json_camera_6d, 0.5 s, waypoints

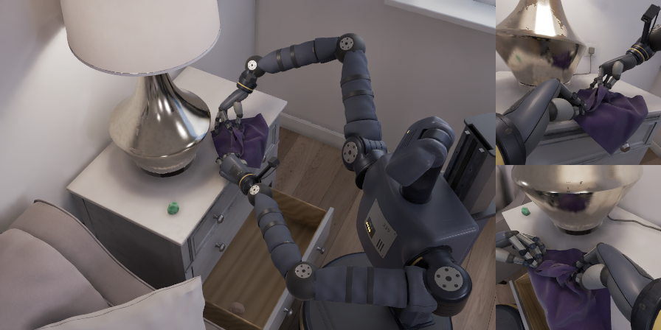R -46 -118 1751, 16 96 25, -99 15 6, 0, tips 19 44 123, 26 53 127, 5 44 123, -5 109 122, -27 59 108. L -37 -23 1684, 3 -22 97, 84 54 9, 0, tips 13 -42 125, 25 -47 125, 6 -52 128, -13 -74 122, -22 -42 51. Camera 2007, 1 -66 -75
{"right": {"position": [-0.046, -0.118, 1.751], "rotation": [-0.022, 0.254, -0.967, -0.987, 0.146, 0.061], "gripper": 0.000, "thumb": [0.019, 0.044, 0.123], "index": [0.026, 0.053, 0.127], "middle": [0.005, 0.044, 0.123], "ring": [-0.005, 0.109, 0.122], "little": [-0.027, 0.059, 0.108]}, "left": {"position": [-0.037, -0.023, 1.684], "rotation": [0.543, -0.814, -0.206, 0.839, 0.536, 0.094], "gripper": 0.000, "thumb": [0.013, -0.042, 0.125], "index": [0.025, -0.047, 0.125], "middle": [0.006, -0.052, 0.128], "ring": [-0.013, -0.074, 0.122], "little": [-0.022, -0.042, 0.051]}}

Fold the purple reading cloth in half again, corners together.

{"right": {"position": [-0.044, -0.113, 1.751], "rotation": [-0.030, 0.250, -0.968, -0.985, 0.155, 0.070], "gripper": 0.000, "thumb": [0.020, 0.072, 0.108], "index": [0.018, 0.033, 0.118], "middle": [0.005, 0.034, 0.116], "ring": [-0.008, 0.109, 0.123], "little": [-0.027, 0.059, 0.108]}, "left": {"position": [-0.033, -0.018, 1.686], "rotation": [0.540, -0.817, -0.204, 0.841, 0.533, 0.090], "gripper": 0.000, "thumb": [0.020, -0.080, 0.106], "index": [0.018, -0.031, 0.116], "middle": [0.004, -0.030, 0.114], "ring": [-0.013, -0.073, 0.121], "little": [-0.021, -0.041, 0.051]}}
